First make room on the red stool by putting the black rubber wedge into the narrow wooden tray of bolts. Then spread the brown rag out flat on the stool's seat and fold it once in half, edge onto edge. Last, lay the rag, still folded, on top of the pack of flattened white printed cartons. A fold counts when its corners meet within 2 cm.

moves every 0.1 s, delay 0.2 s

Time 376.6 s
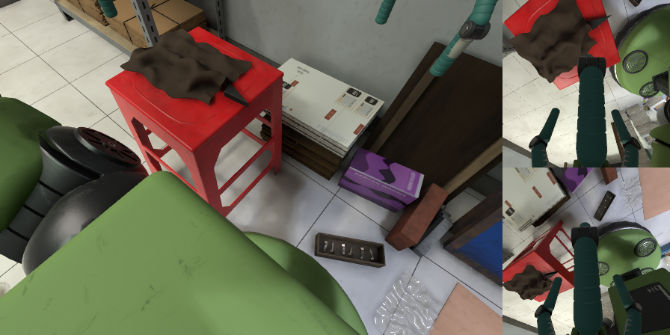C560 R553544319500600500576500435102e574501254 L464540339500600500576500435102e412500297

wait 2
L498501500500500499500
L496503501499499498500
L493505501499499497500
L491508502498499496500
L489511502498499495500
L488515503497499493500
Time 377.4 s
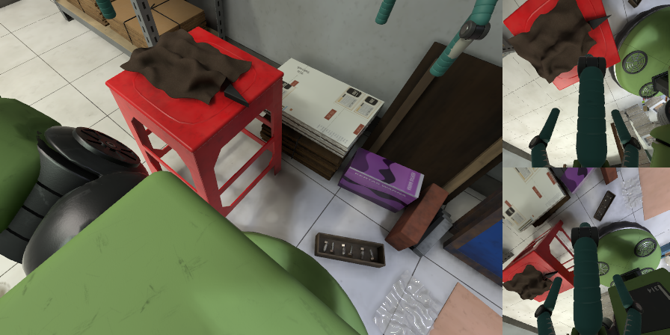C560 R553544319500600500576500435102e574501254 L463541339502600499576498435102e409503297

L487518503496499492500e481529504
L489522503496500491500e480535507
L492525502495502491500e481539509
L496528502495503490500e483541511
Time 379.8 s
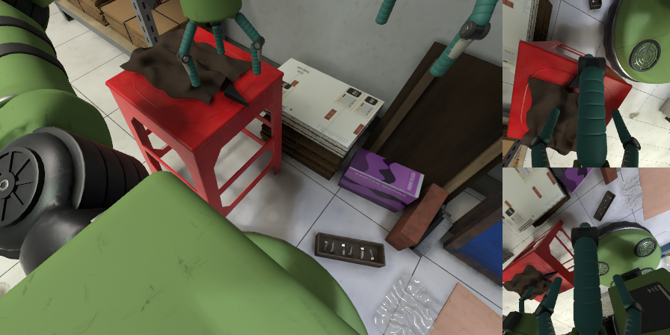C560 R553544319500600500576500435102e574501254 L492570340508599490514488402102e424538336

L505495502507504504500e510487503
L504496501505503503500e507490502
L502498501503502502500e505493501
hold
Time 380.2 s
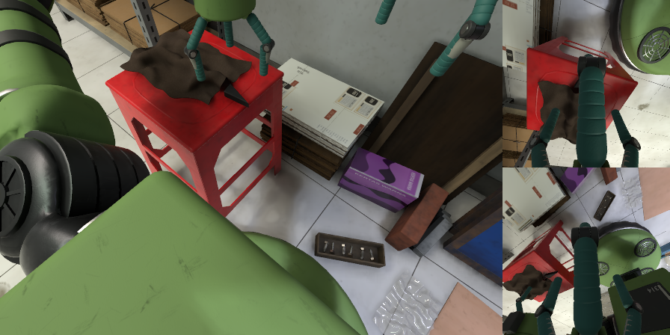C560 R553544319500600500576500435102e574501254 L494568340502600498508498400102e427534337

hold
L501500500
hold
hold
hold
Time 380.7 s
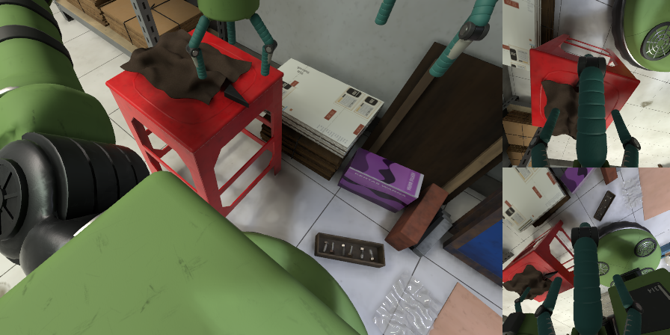C560 R553544319500600500576500435102e574501254 L494568341500600500507500400102e428533337

L500509501500500500474
L499517503500500501460
L499525504500500501460
L499527504500500501460
L500528503500500500478
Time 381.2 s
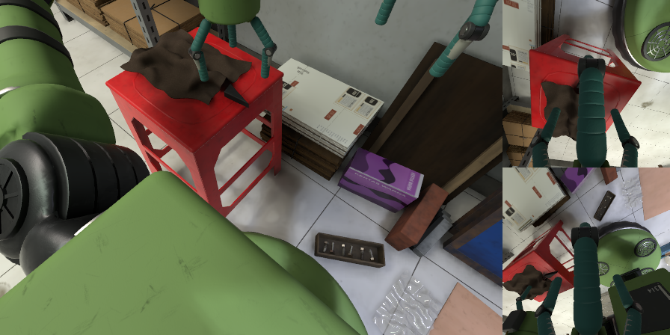C560 R553544319500600500576500435102e574501254 L495570341500600500506500400093e428534337

L500528502
L500528502
L499526501
L499519500
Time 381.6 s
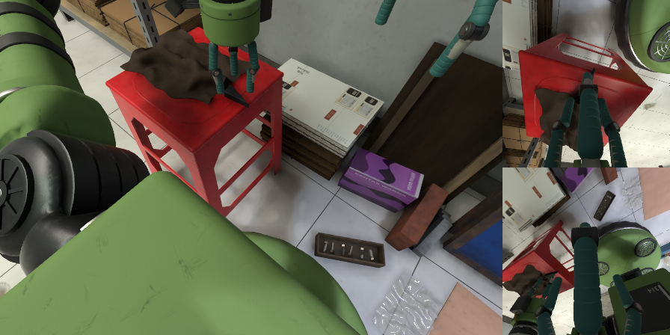C560 R553544319500600500576500435102e574501254 L494579342499600500506500400049e427537337

hold
hold
L500501500501500500460
L500501500500500500460
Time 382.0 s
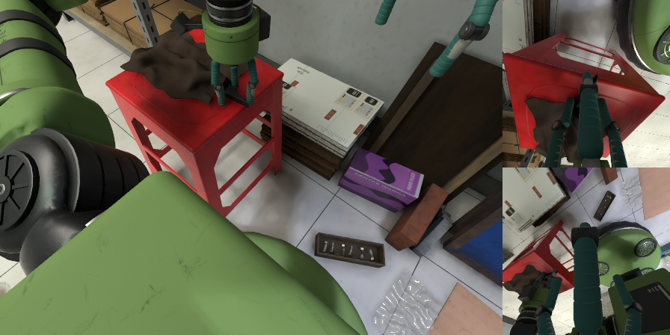C560 R553544319500600500576500435102e574501254 L494586342500600500506500400049e426539337

L500501500500500500460
L501502501500500500473
hold
hold
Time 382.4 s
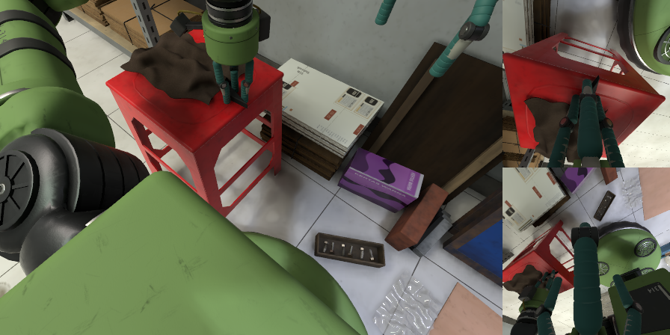C560 R553544319500600500576500435102e574501254 L494585342500600500507500400024e426540337

L504488498
L510476494
L524472485e524479509
L538478475e537474513
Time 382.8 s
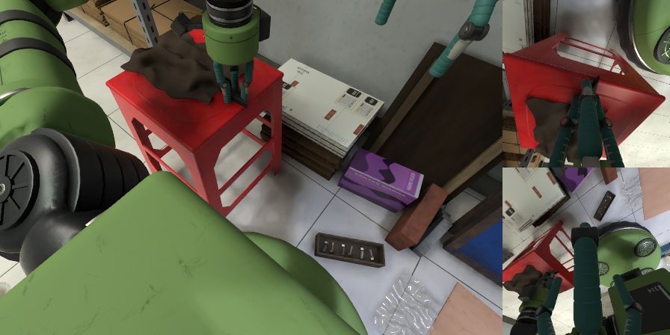C560 R553544319500600500576500435102e574501254 L494585342499600500506500400023e426539337

L549491467e549473515
L555503463500499500500e556477515
L554517463500494500500e557485514
L551529465499489499500e557491511
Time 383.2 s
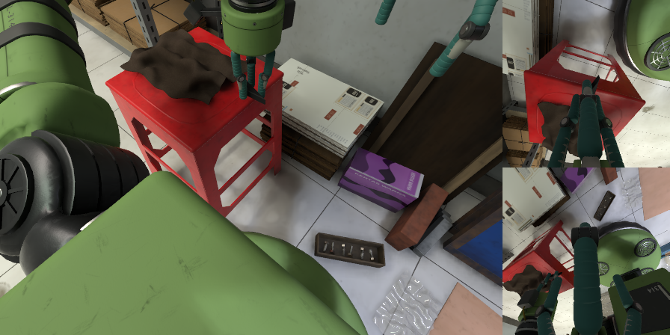C560 R553544319500600500576500435102e574501254 L506578334499600501507501400023e440530342

L547540468499485499500
L544546470499483499500
L542550471500482499500
L542551472500482499500
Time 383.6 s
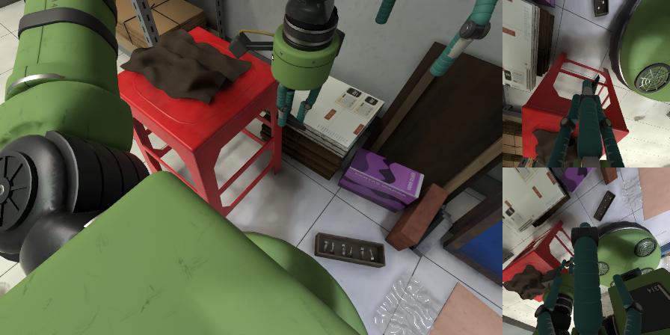C560 R553544319500600500576500435102e574501254 L522586324499600500518501402023e459528345

L542551472500481499500
L542551473500481499500e557519496
L541552473500481499500e557521492
L541552473500482499500
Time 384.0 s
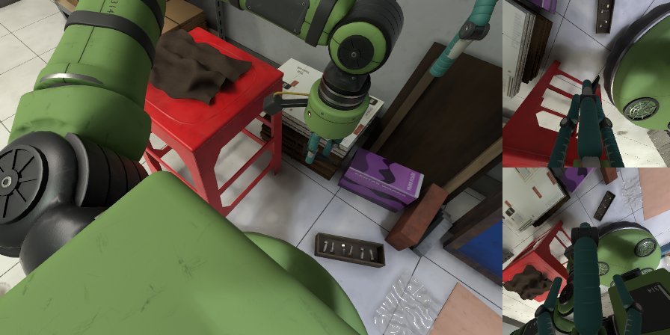C560 R553544319500600500576500435102e574501254 L536602315499600500537501407023e478533345

L541552473500482499500
L541552473500482499500
L541552473500482499500
L540553473500482499500
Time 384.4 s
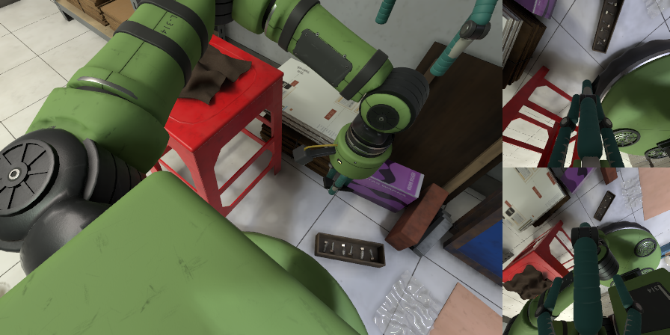C560 R553544319500600500576500435102e574501254 L549618306498600500555501416023e496541341

L538555475500483499500e543536473
L535557477500484498500
L530561481
L525563484500494499500
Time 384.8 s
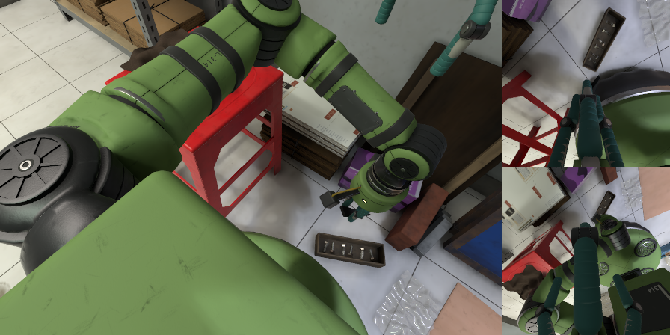C560 R553544319500600500576500435102e574501254 L561635297498600500570501428023e510553333

L520566487
L516564490
L512557492e512538472
L509546495
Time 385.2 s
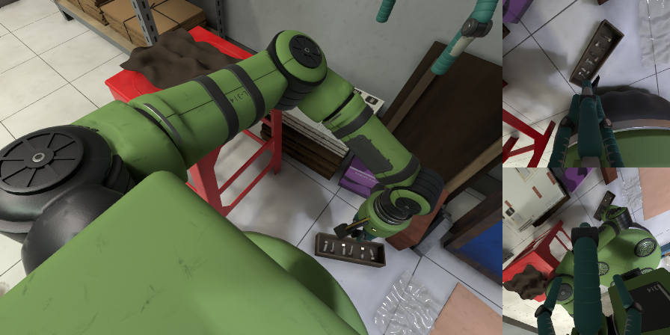C560 R553544319500600500576500435102e574501254 L569652292499600499575501434023e516563326

L506529497501500499500
hold
hold
hold
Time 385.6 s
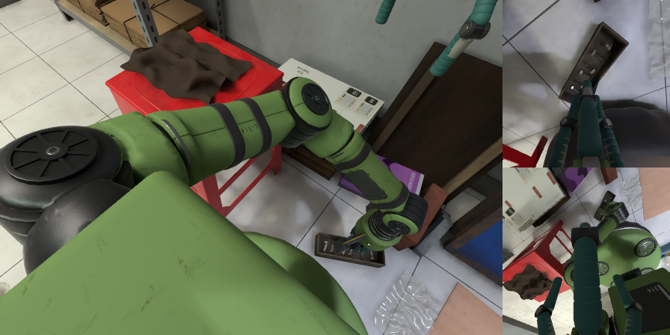C560 R553544319500600500576500435102e574501254 L572669290499600500575501434023e520575317

hold
L500512500
L500522500
L500529500
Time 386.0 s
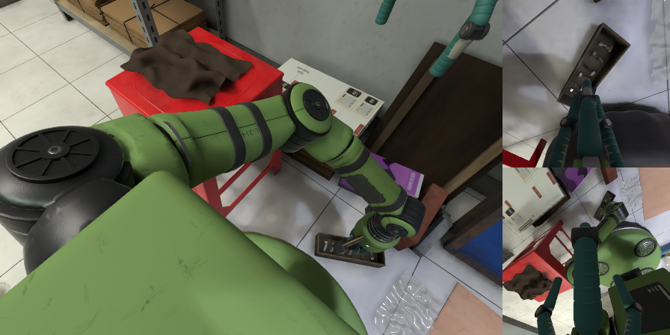C560 R553544319500600500576500435102e574501254 L572670290500600500575500434023e520576317

L500529501
L500526501
L500524500
L500523500
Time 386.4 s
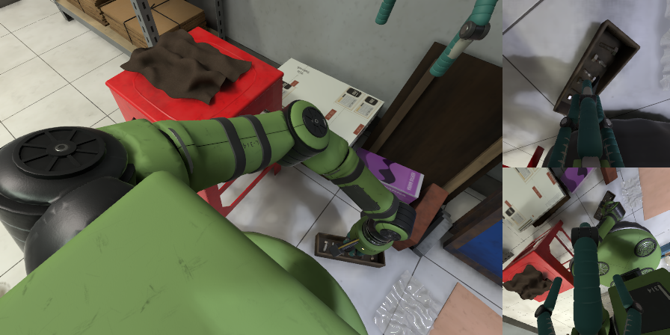C560 R553544319500600500576500435102e574501254 L572679290499600500575501434023e519582312

L499522500500500500510
L500516500500500499507
hold
hold
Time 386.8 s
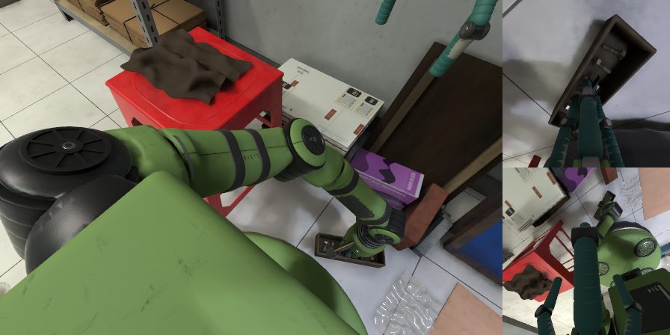C560 R553544319500600500576500435102e574501254 L572686290499600500575500434034e519587308

L500499501
L500486500
L500470501500500500505e503476519
L499451501
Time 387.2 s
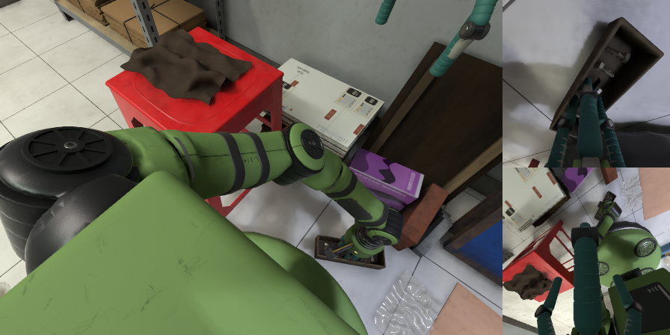C560 R553544319500600500576500435102e574501254 L572686290500600500575500434031e519587309

L497442502
L497453502
L498472501
hold
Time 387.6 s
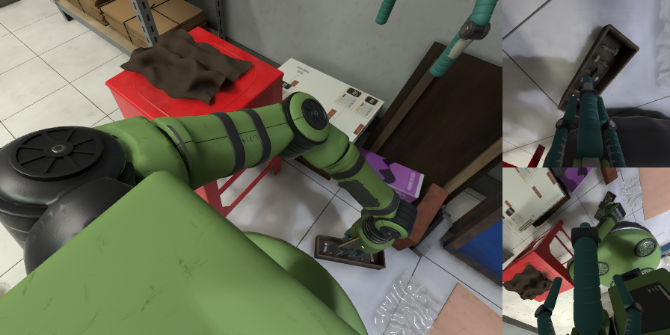C560 R553544319500600500576500435102e574501254 L572670291501600500575500434036e519576318

hold
hold
hold
hold
hold
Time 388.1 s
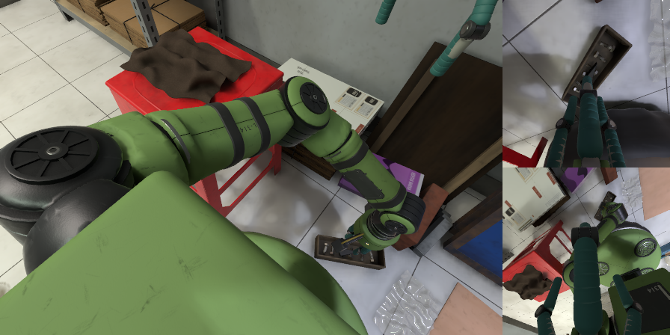C560 R553544319500600500576500435102e574501254 L572667291500600500575500434036e519574319

L497486502
L494471504
L490452507e492465523
L487441509
L482435512
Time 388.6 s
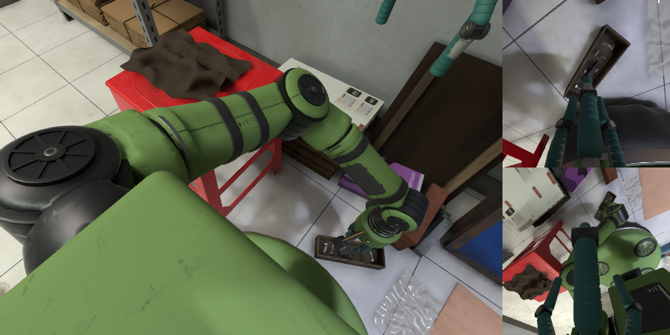C560 R553544319500600500576500435102e574501254 L570660292500600500575500434036e517569323

L477434515500500501496
L471436518
Re500500499 L467439521500500501493e465456528
L462443524
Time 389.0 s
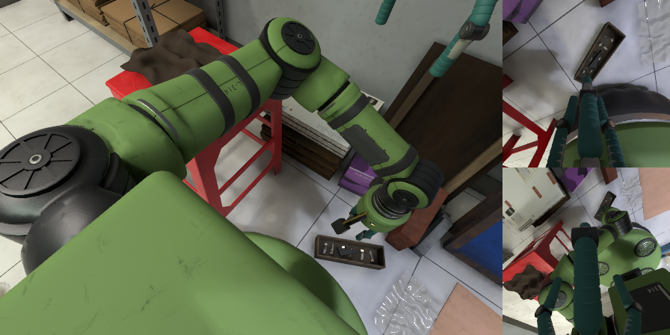C560 R553544319500600500576500435102e574501254 L564640296500600500575500434032e511555332

L460445526500499501497
L458447527
L458447528500499501496
L457448528
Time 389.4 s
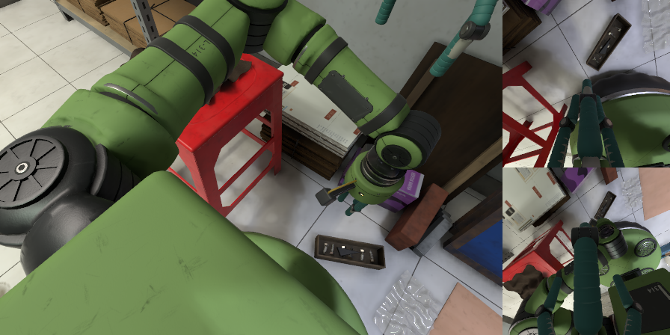C560 R553544319500600500576500435102e574501254 L552622304500600500575500434025e497542341

L457447528500500501497e443471511
L457448528e440473508
L457447528499500501497e440475503
L457448528
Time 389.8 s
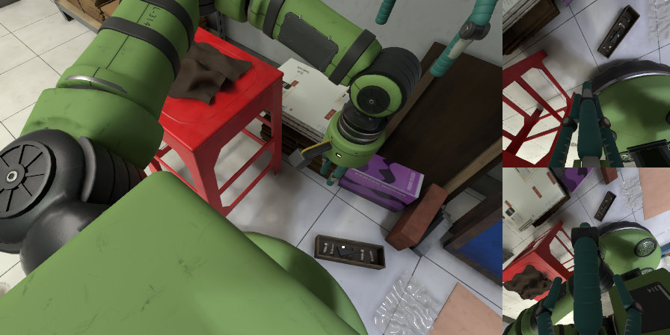C560 R553544319500600500576500435102e574501254 L539605313500600501576500434018e478533345

L457448528499500501496
L455450530
L453454532500500501500
L450460534
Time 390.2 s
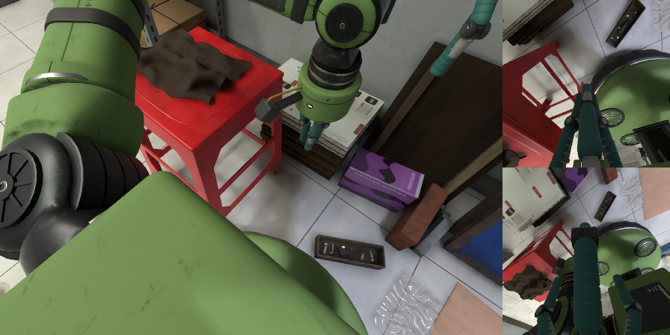C560 R553544319500600500576500435102e574501254 L527590321500600500576500435011e464528345

L447466536
L445474539
L442480541e446515483
L441486542
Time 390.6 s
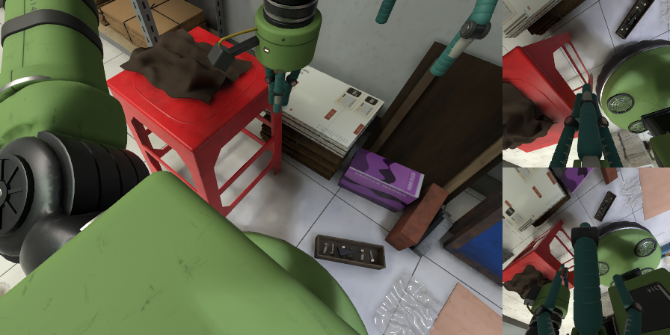C560 R553544319500600500576500435102e574501254 L509576333500600500575500434011e440529342

L440490543
L440492543
L440493543
L441493543
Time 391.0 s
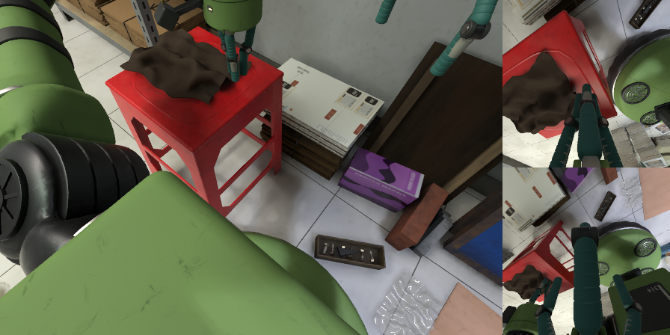C560 R553544319500600500576500435102e574501254 L491572346500600500575500434011e425536336

L443493541
L451495535
L460496528
L475498518
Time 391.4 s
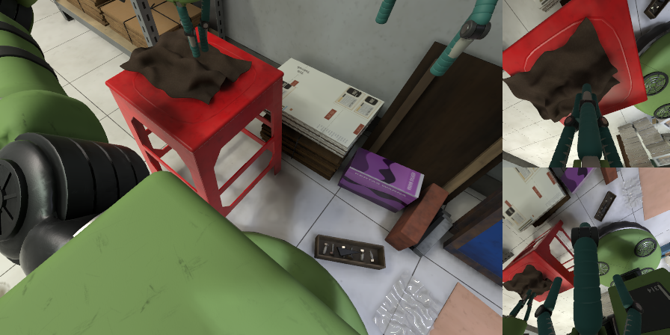C560 R553544319500600500576500435102e574501254 L475570358500600500575500434011e418541332

hold
L495500504
hold
hold
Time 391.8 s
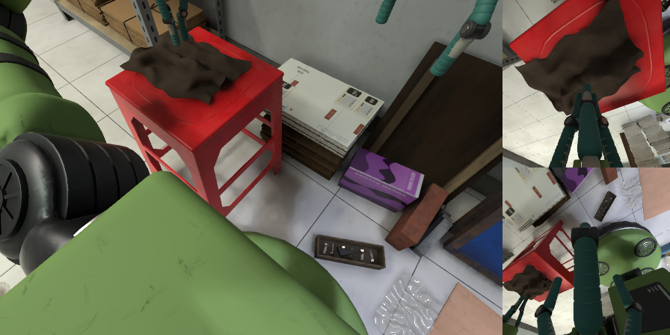C560 R553544319500600500576500435102e574501254 L467569364500600500575500434011e415543330

hold
L500510500
L500521500
L500530500
L500534500
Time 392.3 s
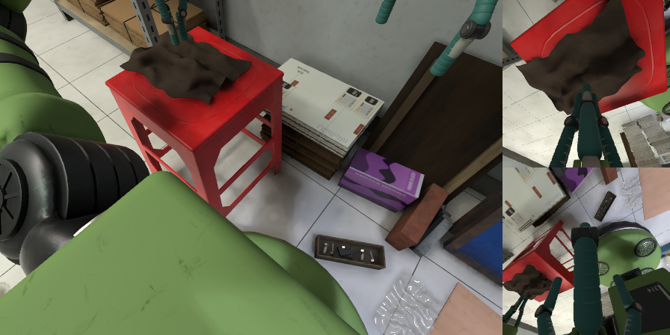C560 R553544319500600500576500435102e574501254 L467570364500600500576500434011e414544329

L500533500
L500530499500500500517
L500520494
L500511489500500500530
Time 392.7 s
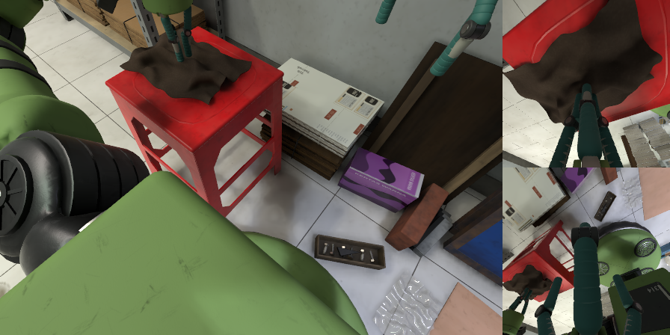C560 R553544319500600500576500435102e574501254 L467581364499600500576500434012e412547327

L501505485
L502503483500500500525
L502504482
L501505483500500500526
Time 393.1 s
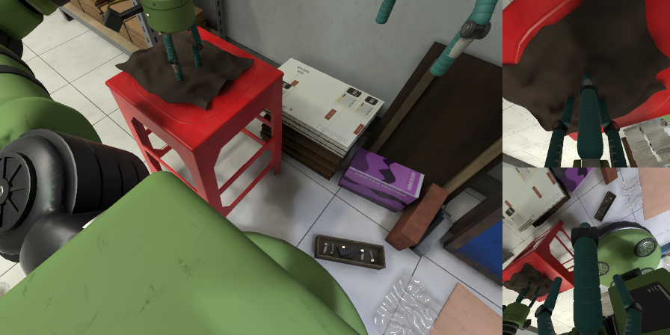C560 R553544319500600500576500435102e574501254 L467585361499600500575501434046e410548326

L501507487
L501507493500500500526
L500505497
hold
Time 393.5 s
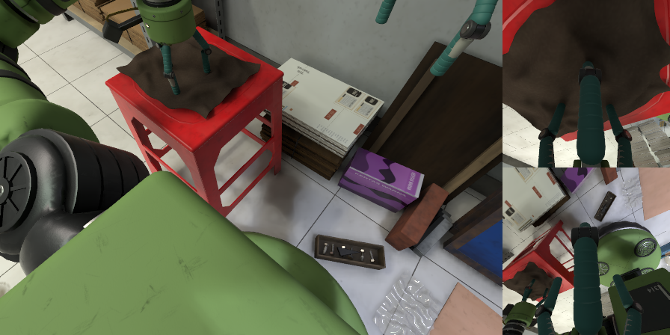C560 R553544319500600500576500435102e574501254 L467586356499600501576501435085e408549324

hold
hold
hold
L501490500
L503480498500500500490
